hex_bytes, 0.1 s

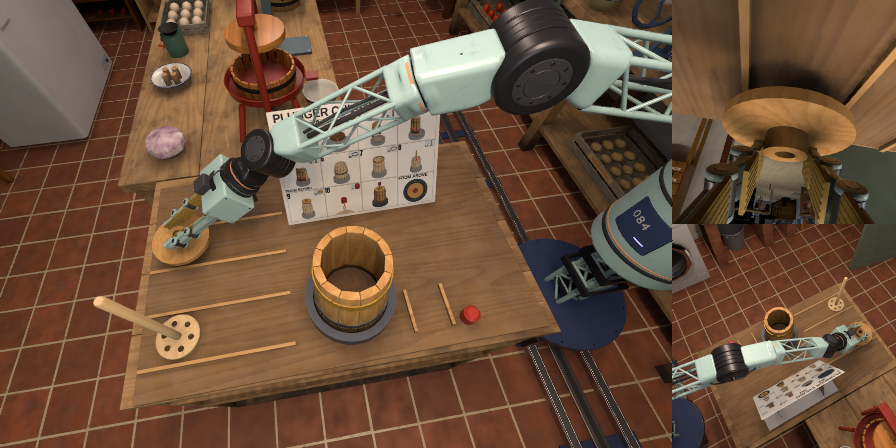R -414 682 380, -79 57 -22, 26 0 -97, 46. Camera 1593, -2 86 51, 100 2 0

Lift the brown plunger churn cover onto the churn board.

8427FE82D800800800CB7
